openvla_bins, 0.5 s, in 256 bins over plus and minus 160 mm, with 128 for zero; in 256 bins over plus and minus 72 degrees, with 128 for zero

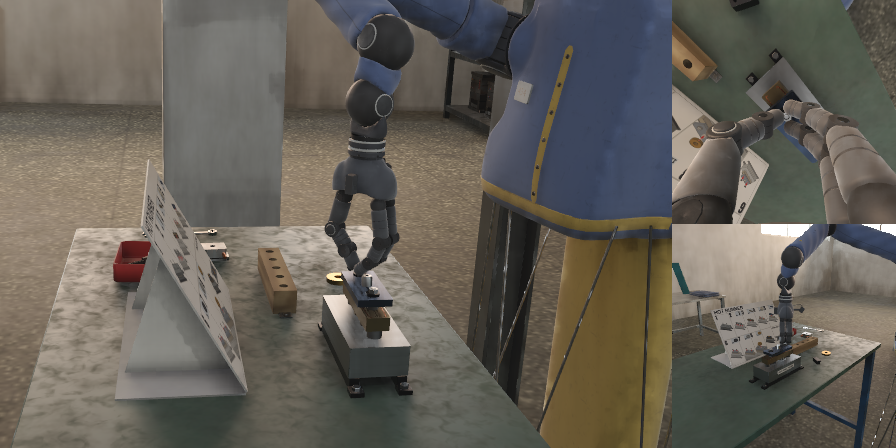R 39 60 1373, -6 96 28, 84 19 -50, 0, tips 0 -11 176, 15 9 177, -15 11 178. Base. Camera 604, 5 -96 -29

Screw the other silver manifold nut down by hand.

129 128 129 123 218 154 0 128 130 127 128 126 127 128 127 127 128 128 128
